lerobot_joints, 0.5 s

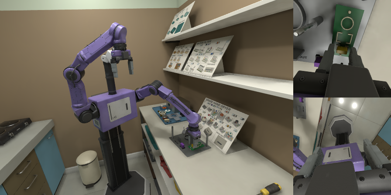R joints 169 8 52 60 59 -164 117, 351 -74 598, 0 0 -100, 0 -100 0, 94. L joints 119 -11 -18 75 44 -58 63, 594 270 48, 0 -1 -100, 92 -40 0, 36. Torso joints 786. Base. Camera 975 -497 682, -70 65 -30, 70 71 -8
{"right_j1.pos": 169.4, "right_j2.pos": 7.9, "right_j3.pos": 51.7, "right_j4.pos": 60.4, "right_j5.pos": 58.9, "right_j6.pos": -163.6, "right_j7.pos": 117.4, "right_grip.pos": 100, "left_j1.pos": 119.0, "left_j2.pos": -11.5, "left_j3.pos": -18.1, "left_j4.pos": 75.1, "left_j5.pos": 44.4, "left_j6.pos": -57.8, "left_j7.pos": 62.8, "left_grip.pos": 38, "t1.pos": 785.6, "forward.pos": 0.0, "left.pos": 0.0, "turn_left.pos": 0.0}

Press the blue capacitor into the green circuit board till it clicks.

{"right_j1.pos": 169.4, "right_j2.pos": 7.7, "right_j3.pos": 51.6, "right_j4.pos": 60.3, "right_j5.pos": 59.0, "right_j6.pos": -163.7, "right_j7.pos": 117.5, "right_grip.pos": 100, "left_j1.pos": 131.1, "left_j2.pos": -8.7, "left_j3.pos": -19.5, "left_j4.pos": 84.9, "left_j5.pos": 42.9, "left_j6.pos": -60.9, "left_j7.pos": 58.3, "left_grip.pos": 38, "t1.pos": 785.5, "forward.pos": 0.0, "left.pos": 0.0, "turn_left.pos": 0.0}
